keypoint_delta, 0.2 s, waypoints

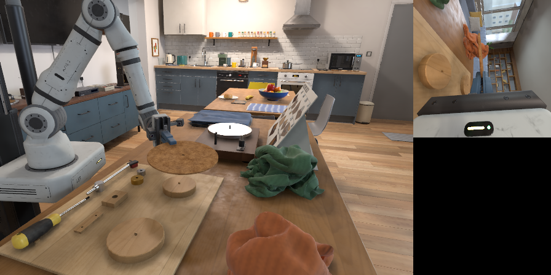R -97 259 682, 47 7 -88, 3 -100 -7, 3. Base. Camera 401, 1 33 94, 100 -2 0

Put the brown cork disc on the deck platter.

R500499536520492512520501513 B500500500
